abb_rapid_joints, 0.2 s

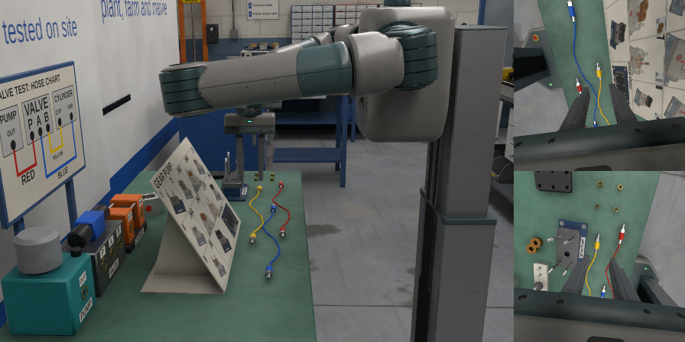R joints 70 88 -83 129 -100 79 131, 392 -475 179, 2 0 -100, -100 -1 -2, 41. L joints 84 8 -95 120 82 -88 22, 402 -58 186, 0 1 -100, 100 -1 0, 40. Torso joints 800. Base. Camera 307 1303 607, 6 -96 -29, -100 -5 -2
T_ROB_R: MoveAbsJ [69.9,88.4,-83.2,129.1,-100.0,78.9,131.0], vmax, fine, tool0;
T_ROB_R: g_MoveTo 40.6;
T_ROB_L: MoveAbsJ [83.5,7.9,-95.2,119.6,81.6,-88.1,21.6], vmax, fine, tool0;
T_ROB_L: g_MoveTo 39.8;
Set_torso [799.6];
Set_base [0.0,0.0,0.0];

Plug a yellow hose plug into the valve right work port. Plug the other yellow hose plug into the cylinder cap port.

T_ROB_R: MoveAbsJ [66.1,87.6,-85.8,128.1,-105.1,73.0,131.6], vmax, fine, tool0;
T_ROB_L: MoveAbsJ [80.3,8.1,-98.3,118.4,77.0,-86.4,20.8], vmax, fine, tool0;
Set_base [0.0,-0.1,0.0];
